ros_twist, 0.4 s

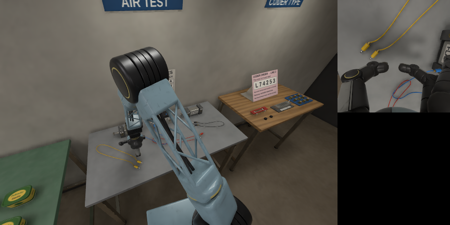R 609 270 96, 17 9 -98, 98 11 18, 23, tips 0 -24 158, 30 125 157, 0 22 160, -30 123 159. Base. Camera 22 181 915, 73 -19 -65, -26 -97 0

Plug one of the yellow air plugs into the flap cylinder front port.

twist: {linear: {x: -0.101, y: 0.032, z: -0.034}, angular: {x: -0.12, y: 0.16, z: -0.67}}
gripper: {position: 0.023}
thumb: {thumb_x: 0.000, thumb_y: 0.000, thumb_z: 0.000}
index: {index_x: 0.000, index_y: 0.000, index_z: 0.000}
middle: {middle_x: 0.000, middle_y: 0.000, middle_z: 0.000}
ring: {ring_x: 0.000, ring_y: 0.000, ring_z: 0.000}
cmd_vel: {linear: {x: 0.000, y: 0.000}, angular: {z: 0.000}}
